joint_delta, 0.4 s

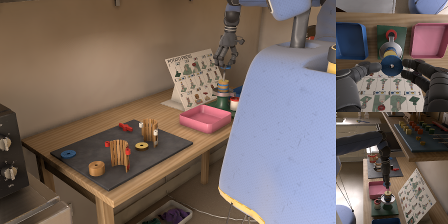R joints 147 58 -134 112 -83 25 41, 661 -470 243, 6 2 -100, -7 100 1, 47, tips 0 -36 161, 15 32 161, -15 33 161. Torso joints 560. Base. Camera -376 844 645, 70 -61 -37, -66 -75 0

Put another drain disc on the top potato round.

R499498496493501493494485t500505498i500497499m500495498 B500500500
